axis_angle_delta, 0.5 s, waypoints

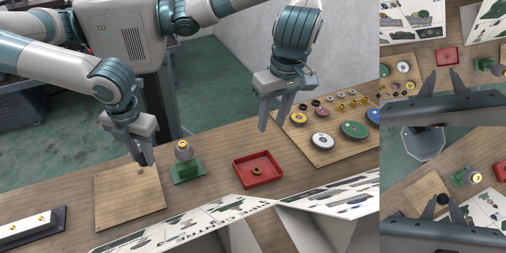R 568 126 149, 0 0 -100, 36 93 0, 36. L 499 479 196, 0 0 -100, 31 -95 0, 43. Base. Camera 917 305 644, -68 -8 -73, -2 100 -8

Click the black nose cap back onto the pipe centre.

right position: -4.2 9.7 4.6; rotation: -0.01 0.01 1.00 25.5; gripper: 2.6
left position: 0.0 0.0 0.0; rotation: 0.45 -0.84 0.30 0.1
base: 0.0 0.0 0.0
